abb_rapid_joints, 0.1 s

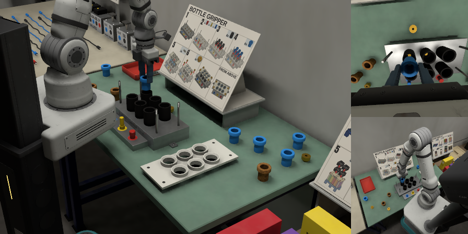R joints 6 21 140 0 20 13, 393 -36 985, 0 0 -100, -33 -94 0, 42. Torso joints 613. Base. Camera -820 -1070 1731, 70 52 -50, 60 -80 1
MoveAbsJ [6.1,20.5,139.9,0.0,19.7,13.0], vmax, fine, tool0;
g_MoveTo 41.7;
Set_torso [613.3];
Set_base [0.0,0.0,0.0];

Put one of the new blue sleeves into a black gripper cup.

MoveAbsJ [6.2,20.7,139.8,0.3,19.7,12.6], vmax, fine, tool0;
g_MoveTo 31.8;
